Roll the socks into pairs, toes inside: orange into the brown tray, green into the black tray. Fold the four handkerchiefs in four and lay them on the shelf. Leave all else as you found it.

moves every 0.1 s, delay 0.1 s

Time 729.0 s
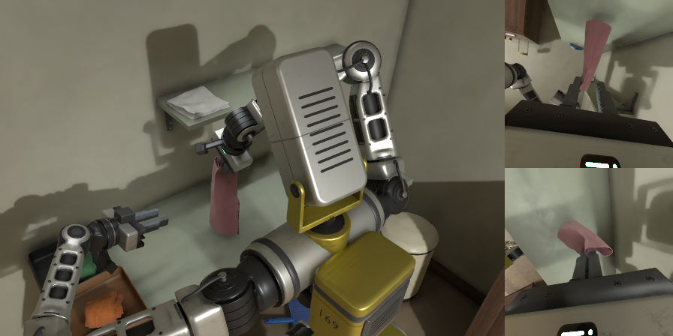C537 R482663468477587543443452566002e558590467 L446675433566531569428500569030e425657325

R516472510510498495500e513497500
R519473512508499496500e517500506
R519476513507499496500e517503510
R515481512506499497500e513505512
R511487509504500498500e510503507
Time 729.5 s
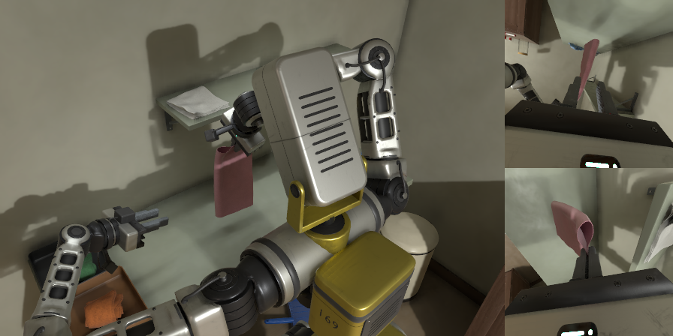C537 R491649474481581556438446557002e567590471 L446675434566531569428500569030e425657325

R506493504e505501502
hold
hold
hold
hold
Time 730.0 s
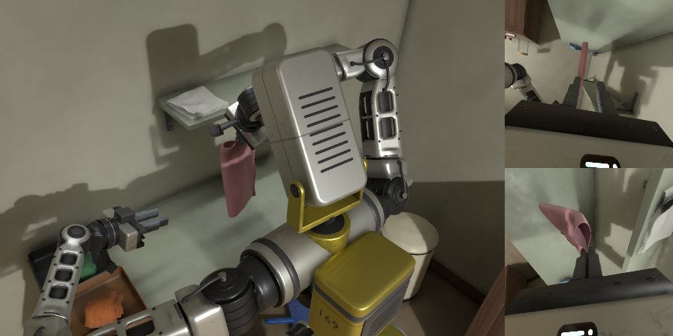C537 R493647475482580557437446556002e568590471 L446675434566531569428500569030e425657325

hold
hold
hold
hold
hold
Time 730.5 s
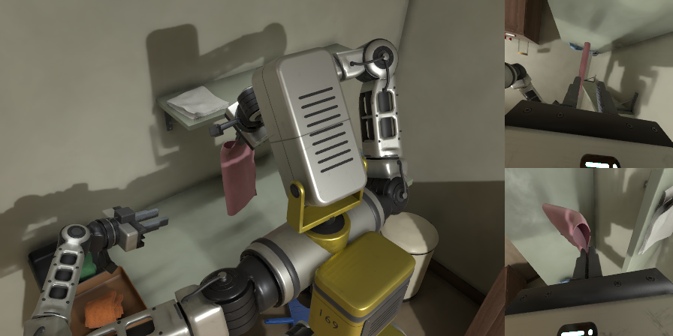C537 R493647475482580557437446557002e568590471 L446675434566531569428500569030e425657325

hold
hold
hold
hold
hold
